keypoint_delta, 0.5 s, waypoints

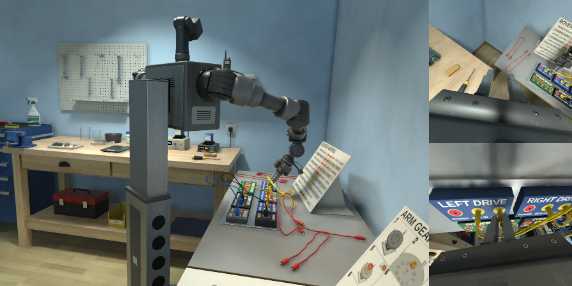R 306 444 1495, -56 83 -2, 5 1 -100, 10. L -34 87 1909, 69 71 16, 23 0 -97, 32. Base. Camera 513, 1 16 99, 100 -3 0

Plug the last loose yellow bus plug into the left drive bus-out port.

R501509500496497489495497510 L501500500 B500500500
